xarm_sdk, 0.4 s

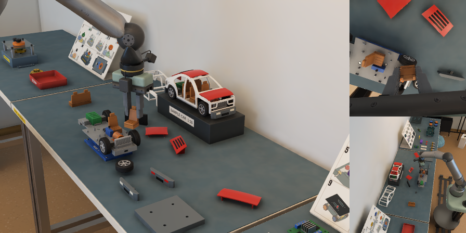R 510 -221 139, 1 0 -100, 45 -89 1, 29. Base. Camera -83 -1351 671, 50 77 -39, 84 -54 0
arm.set_servo_cartesian([510.4, -220.8, 139.1, 179.7, -0.4, 27.0])
arm.set_gripper_position(224)
base.move(0.0, 0.0, 0.0)

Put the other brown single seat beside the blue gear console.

arm.set_servo_cartesian([469.2, -171.4, 143.2, 179.3, 0.1, 61.3])
arm.set_gripper_position(1)
base.move(0.0, 0.1, 0.0)
